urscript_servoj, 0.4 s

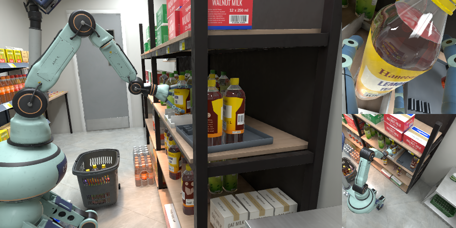R joints -11 22 116 22 -42 76, 638 72 1013, 95 -5 -31, -6 -100 0, 131, tips 0 -72 150, 65 38 149, -63 37 149. Torso joints 221. Base. Camera 292 -1009 1204, 24 94 -24, 97 -26 -4
servoj([-0.1999, 0.3786, 2.0312, 0.3833, -0.7295, 1.3233])
rq_move(20)
set_thumb([0.000, -0.072, 0.150])
set_index([0.065, 0.038, 0.149])
set_middle([-0.063, 0.037, 0.149])
set_torso([0.221])
set_base([0.000, 0.000, 0.0000])

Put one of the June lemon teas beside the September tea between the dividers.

rq_move(150)
set_thumb([0.000, -0.028, 0.153])
set_index([0.034, 0.020, 0.153])
set_middle([-0.032, 0.018, 0.152])
set_base([0.000, 0.000, -0.0003])
